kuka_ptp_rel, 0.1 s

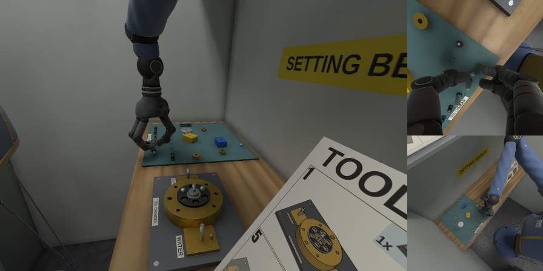R joints 118 25 -118 130 -63 10 1, 557 -65 49, 0 -1 -100, -98 -18 0, 17, tips 0 -20 158, 15 19 160, -15 19 160. Torso joints 617. Camera 394 -649 328, 49 79 -37, 86 -51 5

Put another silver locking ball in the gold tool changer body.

PTP_REL {A1 -0.21, A2 -0.15, A3 -0.05, A4 -0.13, A5 0.04, A6 -0.19, A7 0.00}
